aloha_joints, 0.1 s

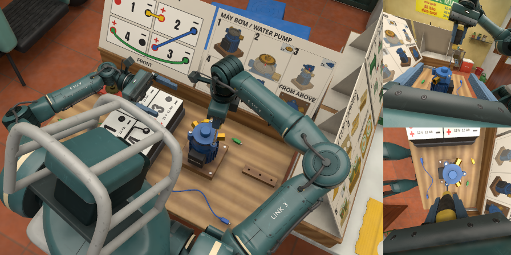R joints 117 24 -101 96 -65 88 148, 437 -62 312, 1 1 -100, 98 18 1, 29. L joints 38 50 -42 92 -32 63 -85, 465 129 243, 0 -100 -1, -100 0 1, 110. Torso joints 353. Base. Camera -98 -231 1163, 48 22 -85, 47 -88 3
[0.666, 0.880, -0.737, 1.608, -0.565, 1.097, -1.482, 1.00, 2.050, 0.424, -1.762, 1.671, -1.138, 1.530, 2.589, 0.26, 0.353, 0.000, 0.000, 0.000]

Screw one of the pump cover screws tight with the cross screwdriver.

[0.666, 0.880, -0.737, 1.607, -0.565, 1.098, -1.483, 1.00, 2.045, 0.415, -1.757, 1.656, -1.135, 1.543, 2.550, 0.00, 0.353, 0.000, 0.000, 0.000]
